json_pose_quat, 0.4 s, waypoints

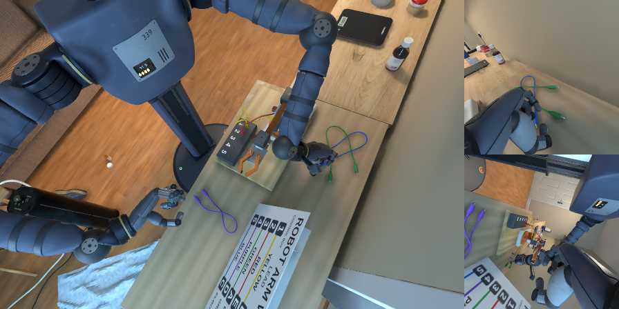R 445 -168 252, 58 69 -43, -77 64 0, 14, tips 17 27 106, 17 68 108, 6 43 74, -10 40 66, -22 40 59. L 572 248 34, 38 -2 -93, -7 -100 0, 15, tips 17 -26 106, 17 -67 108, 7 -43 74, -10 -40 66, -21 -39 59. Base. Camera 671 -63 869, -39 12 -91, 61 78 -16
{"right": {"position": [0.445, -0.168, 0.252], "rotation": [0.487, -0.357, 0.765, 0.225], "gripper": 0.014, "thumb": [0.017, 0.027, 0.106], "index": [0.017, 0.068, 0.108], "middle": [0.006, 0.043, 0.074], "ring": [-0.010, 0.040, 0.066], "little": [-0.022, 0.040, 0.059]}, "left": {"position": [0.572, 0.248, 0.034], "rotation": [0.006, 0.981, -0.032, 0.193], "gripper": 0.015, "thumb": [0.017, -0.026, 0.106], "index": [0.017, -0.067, 0.108], "middle": [0.007, -0.043, 0.074], "ring": [-0.010, -0.040, 0.066], "little": [-0.021, -0.039, 0.059]}, "base": [0.000, 0.000, 0.000]}

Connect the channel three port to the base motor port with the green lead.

{"right": {"gripper": 0.013, "index": [0.017, 0.068, 0.107]}, "left": {"position": [0.589, 0.251, 0.031], "rotation": [0.043, 0.950, -0.262, 0.166], "gripper": 0.016, "thumb": [0.017, -0.025, 0.107], "middle": [0.007, -0.044, 0.074], "ring": [-0.010, -0.040, 0.065], "little": [-0.021, -0.039, 0.060]}}
